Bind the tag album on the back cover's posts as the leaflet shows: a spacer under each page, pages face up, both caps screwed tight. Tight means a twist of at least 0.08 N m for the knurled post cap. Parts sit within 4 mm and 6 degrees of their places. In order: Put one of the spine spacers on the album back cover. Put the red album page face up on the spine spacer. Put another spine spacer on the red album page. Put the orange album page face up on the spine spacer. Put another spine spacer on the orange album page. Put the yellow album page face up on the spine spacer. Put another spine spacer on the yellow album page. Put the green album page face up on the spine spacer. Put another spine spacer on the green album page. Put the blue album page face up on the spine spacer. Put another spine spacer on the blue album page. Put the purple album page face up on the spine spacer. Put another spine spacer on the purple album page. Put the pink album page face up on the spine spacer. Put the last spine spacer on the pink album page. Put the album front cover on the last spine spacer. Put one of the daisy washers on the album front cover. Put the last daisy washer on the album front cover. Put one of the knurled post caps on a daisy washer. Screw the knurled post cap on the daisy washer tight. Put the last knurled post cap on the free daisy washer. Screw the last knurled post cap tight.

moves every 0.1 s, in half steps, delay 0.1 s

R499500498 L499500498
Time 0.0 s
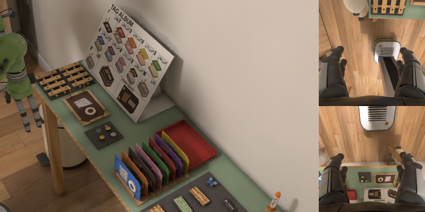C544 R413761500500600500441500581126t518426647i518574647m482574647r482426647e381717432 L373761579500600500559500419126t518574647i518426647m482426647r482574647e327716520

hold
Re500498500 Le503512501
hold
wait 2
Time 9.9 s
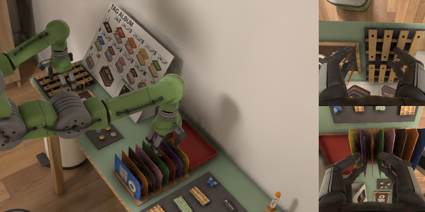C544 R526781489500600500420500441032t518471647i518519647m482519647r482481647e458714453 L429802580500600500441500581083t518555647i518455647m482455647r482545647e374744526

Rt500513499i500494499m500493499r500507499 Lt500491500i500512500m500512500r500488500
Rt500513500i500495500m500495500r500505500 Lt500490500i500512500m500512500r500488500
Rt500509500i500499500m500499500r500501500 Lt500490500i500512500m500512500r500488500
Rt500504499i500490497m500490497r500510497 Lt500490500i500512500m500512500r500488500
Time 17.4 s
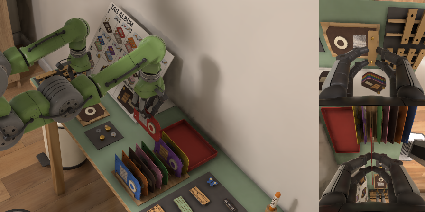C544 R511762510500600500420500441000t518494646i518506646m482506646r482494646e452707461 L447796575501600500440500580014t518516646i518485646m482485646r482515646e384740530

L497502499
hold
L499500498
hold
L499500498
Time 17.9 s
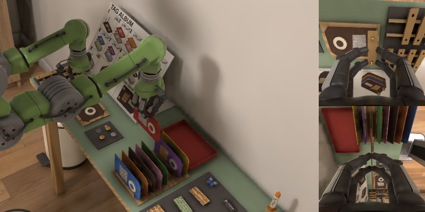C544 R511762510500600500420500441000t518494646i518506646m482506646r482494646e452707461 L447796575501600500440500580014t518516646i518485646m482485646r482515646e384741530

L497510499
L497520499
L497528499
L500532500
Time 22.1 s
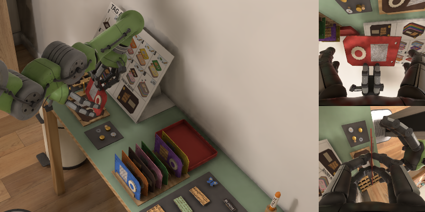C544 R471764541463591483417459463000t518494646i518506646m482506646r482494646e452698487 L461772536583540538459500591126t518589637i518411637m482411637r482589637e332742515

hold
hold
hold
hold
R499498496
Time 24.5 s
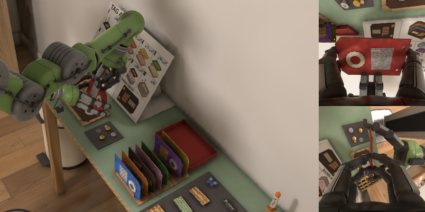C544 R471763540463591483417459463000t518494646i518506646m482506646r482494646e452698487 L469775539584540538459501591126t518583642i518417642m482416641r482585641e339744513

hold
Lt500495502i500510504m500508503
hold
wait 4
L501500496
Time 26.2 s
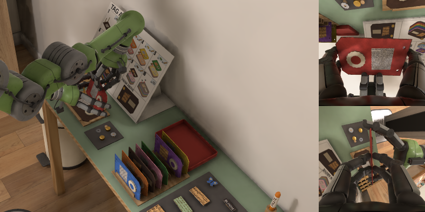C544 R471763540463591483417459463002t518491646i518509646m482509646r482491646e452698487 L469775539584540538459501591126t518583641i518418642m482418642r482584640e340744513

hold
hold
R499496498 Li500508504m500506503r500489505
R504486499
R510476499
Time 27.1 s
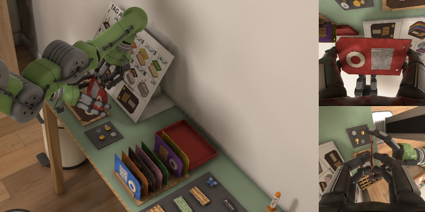C544 R476759536466593485416463460005t518490646i518511647m482511646r482490646e451697480 L469775540583540538458501591126t518583641i518418642m482417641r482584641e340744513

R537516404507492487500 L489506512488496523500
R539520399506490486500 L487510519484494530500
R539520399508492485500 L488510521482494531500
R540520401508492485500 L488510521482496531500
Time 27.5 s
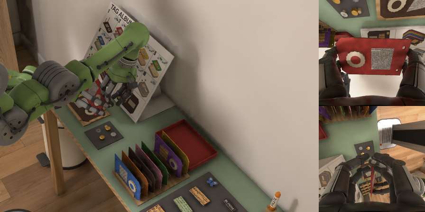C544 R485763515477597489415475453008t518488646i518512647m482512646r482488646e446705463 L466777543574557535455502589126t518583641i518418642m482417641r482584641e344745511

R540520401506490486500 L486512521483496533500
R540520401506490486500 L486512521481494533500
R540520401506492486500 L486510523481494533500
R537520404506492486500 L486510523483494533500
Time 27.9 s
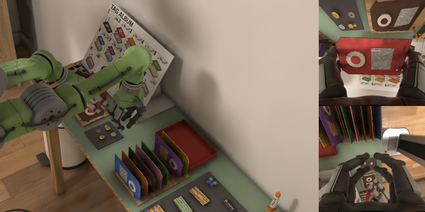C544 R495767494489599495416488447008t518488646i518512647m482512646r482488646e440710449 L463781548557578528452504587126t518583641i518418642m482417641r482584641e355745512

R530518417507490483500 L484512524483494533500
R525518433507492483500 L484512524483494533500
R521530447503496491500 L484512524483492533500e569498524
R516546457 L487512525483492533500e570494528
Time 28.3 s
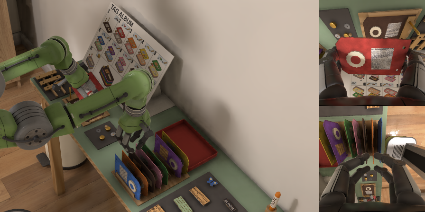C544 R503773476500600501419500441008t518488646i518512647m482512646r482488646e435716440 L458785553533593517447503584126t518583641i518418642m482418641r482584641e368745516

R509544476 L489512525481494533500e568488531
R504532492 L490510520481494533500e567482533
R499518498 L492508515483494533500e567480531
L495506510486494530500
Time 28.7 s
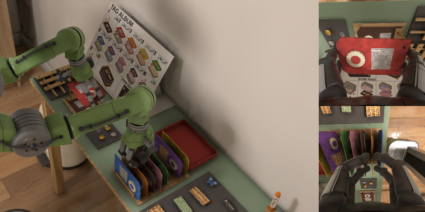C544 R505780473500600500419500441008t518488646i518512647m482512646r482488646e435718440 L456787557509599505443501582126t518583641i518418642m482418641r482584641e382742523

L489514512491496519500
L486524515496500508500
L488530510
L495526506
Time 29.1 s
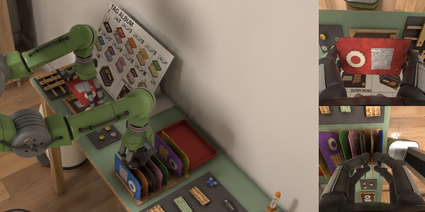C544 R504780473500600500419500441008t518488646i518512647m482512646r482488646e434718440 L454792560500600500442500581126t518583641i518418642m482418641r482584641e385741525

R497498499 L499516503
hold
hold
hold
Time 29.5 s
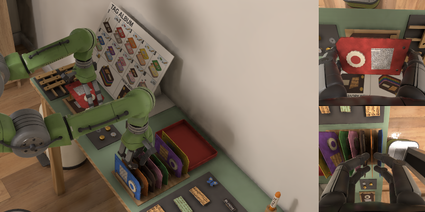C544 R504780473500600500419500441008t518488646i518512647m482512646r482488646e434718440 L454794560500600500442500581126t518583641i518418642m482418641r482583641e385741525

Lt500495502i500508503r500488505
L497498499
R498500501
hold
R498498501 L498498501
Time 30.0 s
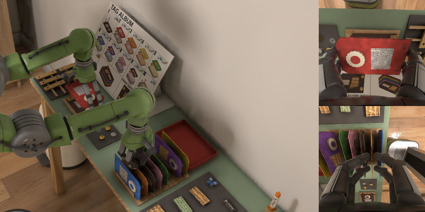C544 R504780473500600500419500441008t518488646i518512647m482512646r482488646e434718440 L454794560500600500442500581126t518582641i518417642m482417641r482583641e385741525

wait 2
L497498499
L497502499498498501500
L498506501
L496506501498498501500
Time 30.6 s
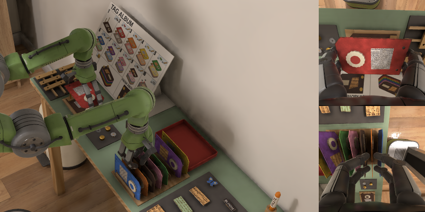C544 R504780473500600500419500441008t518488646i518512647m482512646r482488646e434718440 L454795560500600499441500581126t518582641i518417642m482417641r482583641e385741526

L496508501
L498508501i500509504r500490504
L499508498
L497508499
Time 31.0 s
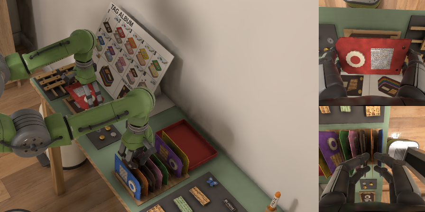C544 R504780473500600500419500441008t518488646i518512647m482512646r482488646e434718440 L454797560500600499440501580126t518582641i518417642m482417641r482583641e385741526

L497508499
L500506500500500500500
L500506500
hold
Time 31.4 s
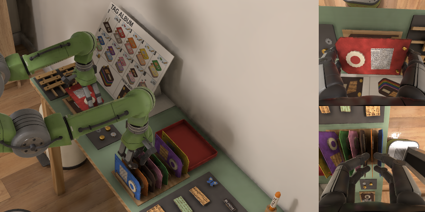C544 R504780473500600500419500441008t518488646i518512647m482512646r482488646e434718440 L454799560499600499440501580126t518582641i518417642m482417641r482582641e385741526

L497500499
hold
hold
L497508499
L497518499
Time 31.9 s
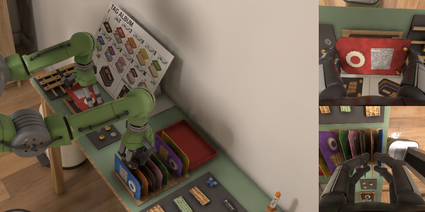C544 R504780473500600500419500441008t518488646i518512647m482512646r482488646e434718440 L454800560499600499440501580126t518582641i518417642m482417641r482582641e385741526

L498524501
L500528500i500510505
L497526499
L497520499t500497501i500508503m500505502r500493503
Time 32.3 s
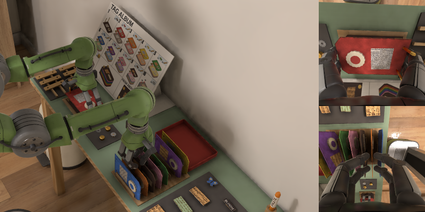C544 R504780473500600500419500441008t518488646i518512647m482512646r482488646e434718440 L454806560499600498440501580126t518582641i518417642m482417641r482583641e385742526

L497510499t500499500i500503501m500502501r500498501
Lt500501500i500499500m500499500r500501500
L497500499t500501499i500498499m500498499r500501499
Lt500502499i500498499m500498499r500501499
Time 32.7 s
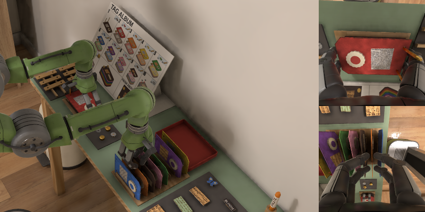C544 R504780473500600500419500441008t518488646i518512647m482512646r482488646e434718440 L453808560499600499440501580126t518584640i518415641m482415640r482585640e385742526

Lt500502498i500498498m500498498r500502498
Lt500503498i500497498m500497498r500503498
Li500498498m500498498
Lr500501499
Lr500499500
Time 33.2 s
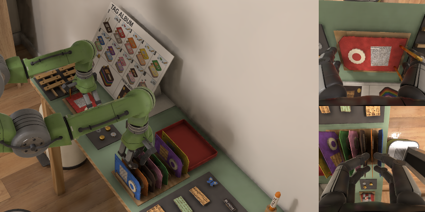C544 R504780473500600500419500441008t518488646i518512647m482512646r482488646e434718440 L453808560499600499440501580126t518587638i518413639m482413638r482586638e385742526

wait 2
L500486500
L500472500
L497454499i500498499m500499499r500501500
L496438499t500499501i500503502m500502502
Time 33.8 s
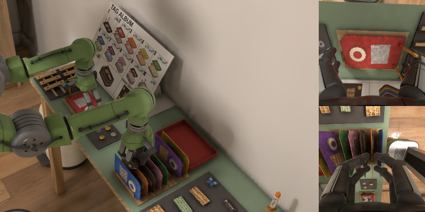C544 R504780473500600500419500441008t518488646i518512647m482512646r482488646e434718440 L454803560500600499440501580126t518587638i518413638m482413638r482586638e385742526

L488432508t500494505i500508506m500508506r500496504
L479438519t500490507i500513508m500511508r500491507
L468460531t500490507i500513507m500513507r500489507
L458484539t500490505i500514504m500515505r500487506
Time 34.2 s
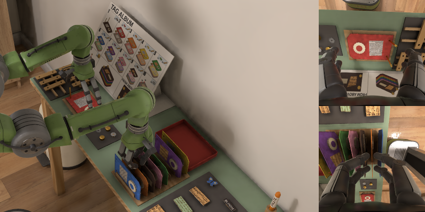C544 R504780473500600500419500441008t518488646i518512647m482512646r482488646e435718440 L451790563500600499440501580126t518580643i518421644m482420644r482582642e384740526

L453496542t500492502i500513501m500515502r500486503
L452500540t500493500i500512500r500489501
L452500540503500501500t500495500i500511500m500511500r500489500
L454498540t500496500i500512500m500511500r500489500
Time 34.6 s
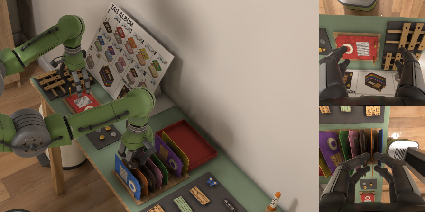C544 R504780473500600500419500441008t518488646i518512647m482512646r482488646e435718440 L440789572500600499440501580116t518569646i518437647m482436647r482566647e379741527

L454498540502500499500t500493500i500512500m500511500r500488500
L454500542t500490500i500512500m500511500r500488500
L456504539t500489500i500512500m500511500r500488500
L460508534t500490500i500512500m500511500r500488500
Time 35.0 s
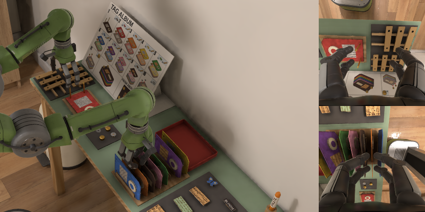C544 R504780473500600500419500441008t518488646i518512647m482512646r482488646e435718440 L429790582500600499441501580089t518558647i518453647m482451647r482550647e376741528

L467516527t500491500i500512500m500511500r500488500
L476526522t500491500i500512500m500512500r500488500
L483536514t500490500i500512500m500512500r500488500
L490540507t500490500i500512500m500512500r500488500
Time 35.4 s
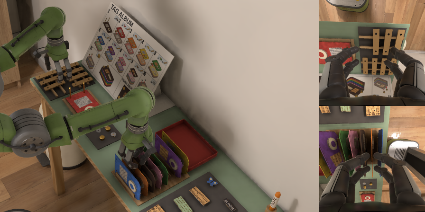C544 R504780473500600500419500441008t518488646i518512647m482512646r482488646e435718440 L424796587500600499441501580063t518546647i518467647m482465647r482536647e375742529

L492536502t500490500i500512500m500512500r500488500
L496526501502500499500t500489500i500505500m500512500r500488500
L497514499t500488500i500505500m500506500r500495500
L499502498t500488500i500504500m500505500r500495500
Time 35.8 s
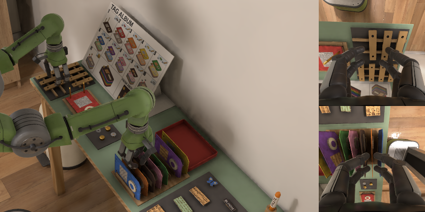C544 R504780473500600500419500441008t518488646i518512647m482512646r482488646e435718440 L423802588500600500441500580042t518535647i518476647m482477647r482524647e374743529

Lt500488500r500497500
Lt500498499i500505499m500507498r500494499
Lt500496498i500511497m500511497r500488497
Lt500496500i500501500m500501500r500498500
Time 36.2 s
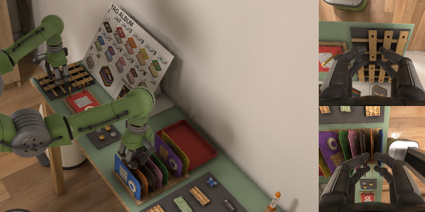C544 R504780473500600500419500441008t518488646i518512647m482512646r482488646e435718440 L423802588500600500441500580027t518524646i518481646m482482646r482519646e374743528

Lt500496501i500499501m500498501
Lt500497501
Lt500499500i500501500m500501500r500499500
Lt500498500i500499500m500499500r500501500
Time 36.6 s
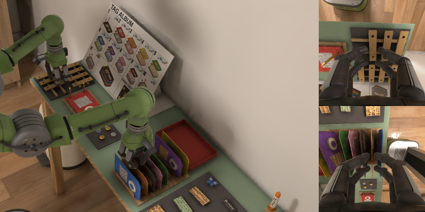C544 R504780473500600500419500441008t518488646i518512647m482512646r482488646e435718440 L423802588500600500441500580020t518519647i518483646m482483646r482517646e374743528

hold
Lr500501500
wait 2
R497510499 L500506500500498500500t500502500i500498500m500498500r500502500
R497520499 L500512500500496500500
R497524499 L498514501500494500500i500498500
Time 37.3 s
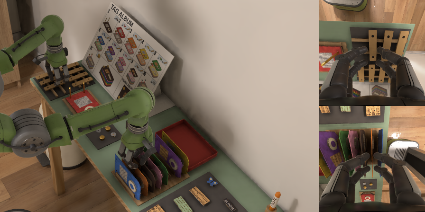C544 R504782473500600500419500441008t518488646i518512647m482512646r482488646e434719440 L423803588500600500440500580022t518519647i518481647m482481646r482519646e374743529

R497524499 L498514501500494500500
R497522499 L499514498
R499516498 L499514496
R497510499 L503512495
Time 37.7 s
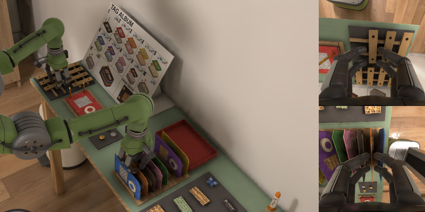C544 R504787473500600500419500441008t518488646i518512647m482512646r482488646e434721440 L423806588500600500437500578024t518520647i518480647m482480646r482520646e374744529

L502508493
hold
hold
Rr500500501 L499498498
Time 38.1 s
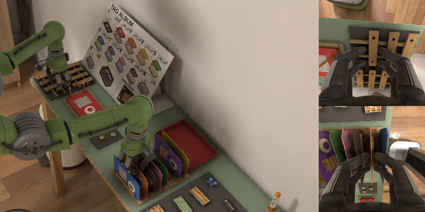C544 R504788473500600500419500441008t518488646i518512647m482512646r482488646e434721440 L424808587500600500437500578025t518520647i518480647m482480646r482520646e374744528

Rt500505500i500495500m500496500r500504500 Lt500495500i500505500m500505500r500496500
hold
Ri500495500m500495500r500505500 Lt500495500i500505500r500496500
Rt500505500i500495500m500495500r500505500 Lt500499500i500501500m500504500r500495500
Rt500499500i500499500m500495500 Lt500496498i500506498m500505498r500495498
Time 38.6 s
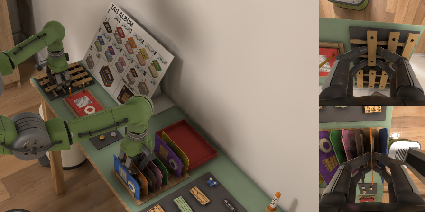C544 R504788473500600500419500441000t518492647i518508647m482508647r482492647e434721440 L424808587500600500437500578018t518517647i518483647m482483647r482517647e374744528

Rt500505498i500492497m500493497r500506497 Lt500491496i500513495m500512495r500488495
Rt500510495i500485492m500486493r500513493 Lt500486494i500520491m500519491r500482492
Rt500514493i500480489m500482489r500519489 Li500520491m500520491r500481492
R499500498 Lm500519492
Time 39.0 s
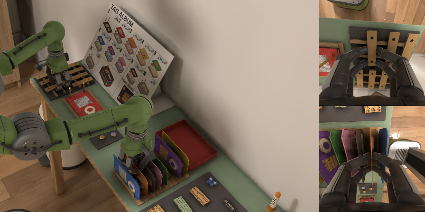C544 R504788473500600500419500441000t518493646i518506646m482506646r482493646e434721440 L424808587500600500437500578015t518515646i518484646m482485646r482516646e374744528

Li500519492
Rm500483491r500517491
R499500498
hold
hold
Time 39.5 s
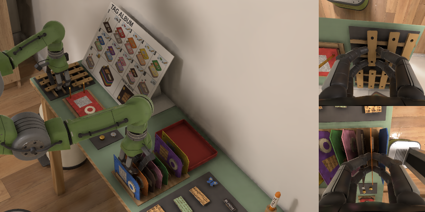C544 R504788473500600500419500441000t518494646i518506646m482506646r482494646e434721440 L424808587500600500437500578014t518515646i518485646m482485646r482516646e374744528

R499500498
R499494498 L500492500
R499482498 L500482500
R499460498 L497466499
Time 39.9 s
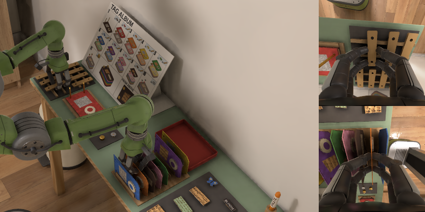C544 R504786473500600500419500441000t518494646i518506646m482506646r482494646e434721440 L424806587500600500437500578014t518515646i518485646m482485646r482516646e374744528

R497438499 L497446499
R493422504 L505430496
R489408512 L515418489500500500500e514492510
R476418531e501484510 L537430478500502500500e523490512
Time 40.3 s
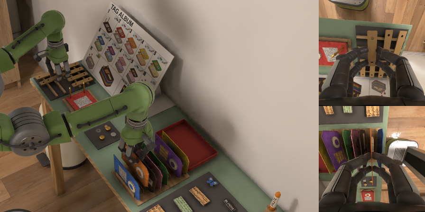C544 R502768475501600500419501441000t518494646i518506646m482506646r482494646e434715440 L427790586501600501437500578014t518515646i518485646m482485646r482516646e375742529

R457444558e497502516 L565456467500504500500e535488512
R449472571 L576482461498504501500e538488509
R452488568 L572494462498504501500e537490505
R461496554 L559502467500504500500e531492505
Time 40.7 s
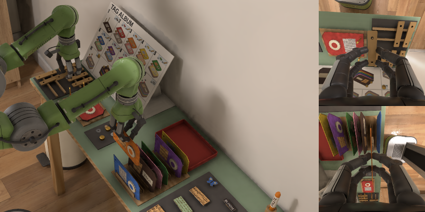C544 R493762488501600500419500441000t518494646i518506646m482506646r482494646e432715443 L441786579500600500440499580014t518515646i518485646m482485646r482516646e382740531

R470500537 L542510474499504498500e521496502
R481498521 L524516484e513498502
L510520493e506502500
L503516497
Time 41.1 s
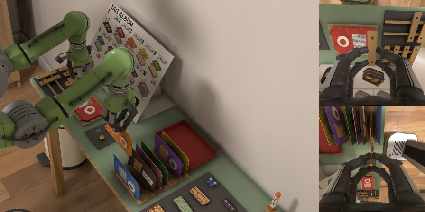C544 R489762493500600500419500441000t518494646i518506646m482506646r482494646e431716444 L447790576500600500441500581014t518515646i518485646m482485646r482516646e385740531

hold
hold
R497500499 L497500499
hold
hold
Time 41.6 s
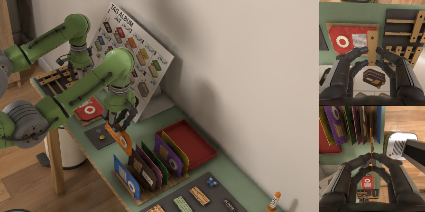C544 R489762493500600500419500441000t518494646i518506646m482506646r482494646e431716444 L447791575500600500441500581014t518515646i518485646m482485646r482516646e385740531

hold
L497502499
L499506498500502500500
L499508498
L499508498
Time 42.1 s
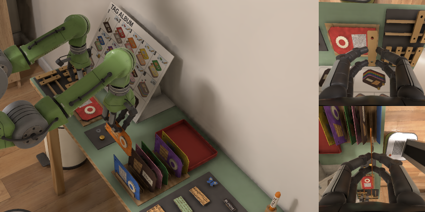C544 R489762493500600500419500441000t518494646i518506646m482506646r482494646e431716444 L447792575500600500442500581014t518515646i518485646m482485646r482516646e385740531

L498508501
L498508501500500500500
L497510499
L499510498
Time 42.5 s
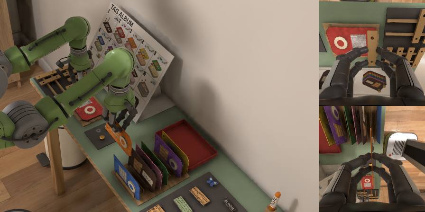C544 R489762493500600500419500441000t518494646i518506646m482506646r482494646e431716444 L447795576500600500442500581014t518515646i518485646m482485646r482516646e385740531

L499508498
L499506498
L497504499
hold
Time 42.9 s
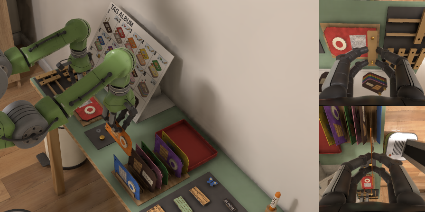C544 R489762493500600500419500441000t518494646i518506646m482506646r482494646e431716444 L447796575500600500442500581014t518515646i518485646m482485646r482516646e385741530

hold
hold
L499510498
L499520498
L497526499
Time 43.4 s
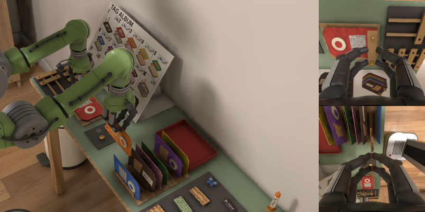C544 R489762493500600500419500441000t518494646i518506646m482506646r482494646e431716444 L447799575500600500442500581014t518515646i518485646m482485646r482516646e385741530

L497528499
L499528498
L499522498t500490496i500514495m500513495r500486494
L499510498t500496499i500505499m500505499r500495499
